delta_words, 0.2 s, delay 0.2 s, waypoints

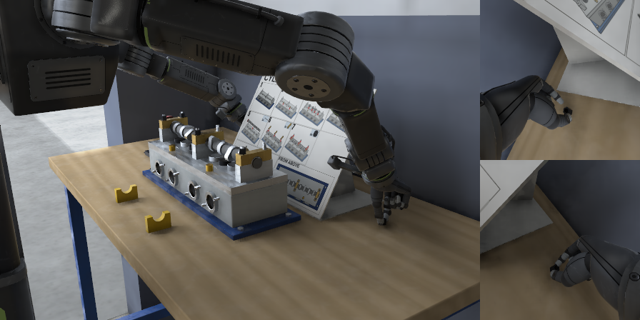R 283 427 931, 0 100 0, 70 0 71, 2, tips 13 29 104, 14 49 105, 6 37 55, -8 34 50, -18 33 45. L 32 419 1416, 0 100 -1, -99 0 12, 13, tips 13 -21 104, 13 -57 106, 6 -36 62, -9 -34 55, -18 -33 50. Base. Camera 442, -1 30 95, 100 3 0

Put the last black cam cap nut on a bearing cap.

R close 2t501510497i501490496m500501497r500501497l500500499 L right 1 down 9 tipaway 0 close 11t499494500i501509500m500500501r500500500l500500498 B501499500
